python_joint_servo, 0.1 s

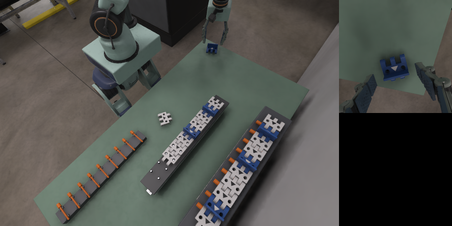R joints -42 35 26 113 -24 38 145, 231 399 73, -1 -1 -100, -88 -48 1, 76. Torso joints 380. Base. Camera 598 -273 708, -36 30 -88, 74 66 -8
arm.servo_j([-0.734, 0.614, 0.455, 1.965, -0.419, 0.671, 2.526])
arm.gripper.move(0.076)
torso.move(0.380)
base.move(0.000, 0.000, 0.000)

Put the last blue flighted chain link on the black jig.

arm.servo_j([-0.742, 0.626, 0.444, 1.971, -0.429, 0.643, 2.534])
